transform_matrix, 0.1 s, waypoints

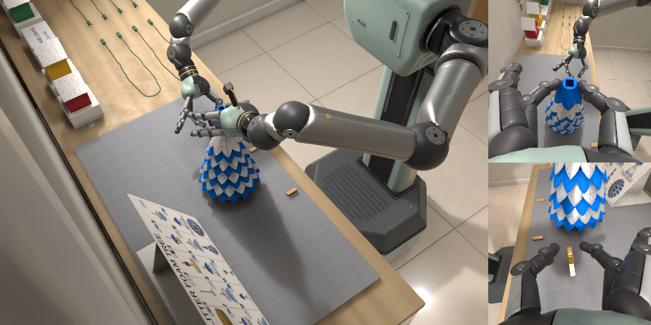R 591 -186 119, 9 86 -50, 100 -8 4, 31, tips 0 -25 145, 23 101 131, 0 24 146, -23 102 129. L 632 -6 345, -3 -87 -49, -100 3 0, 23, tips 0 21 144, 23 -78 145, 0 -20 146, -23 -89 140. Base. Camera 1007 752 1236, -30 -53 -80, -84 54 -5
right matrix: 0.006 0.996 0.089 0.591 0.503 -0.080 0.861 -0.186 0.864 0.040 -0.501 0.119; gripper: 0.031; thumb: 0.000 -0.025 0.145; index: 0.023 0.101 0.131; middle: 0.000 0.024 0.146; ring: -0.023 0.102 0.129
left matrix: -0.012 -0.999 -0.030 0.632 -0.495 0.032 -0.868 -0.006 0.869 0.005 -0.495 0.345; gripper: 0.023; thumb: 0.000 0.021 0.144; index: 0.023 -0.078 0.145; middle: 0.000 -0.020 0.146; ring: -0.023 -0.089 0.140
base: 0.000 0.000 0.000

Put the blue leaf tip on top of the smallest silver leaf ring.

right matrix: 0.004 0.997 0.075 0.590 0.502 -0.067 0.862 -0.186 0.865 0.034 -0.501 0.113; index: 0.023 0.103 0.129; middle: 0.000 0.023 0.146; ring: -0.023 0.103 0.129
left matrix: -0.013 -0.999 -0.035 0.632 -0.497 0.037 -0.867 -0.006 0.867 0.007 -0.498 0.335; gripper: 0.008; thumb: 0.000 0.007 0.139; middle: 0.000 0.003 0.137; ring: -0.023 -0.088 0.141
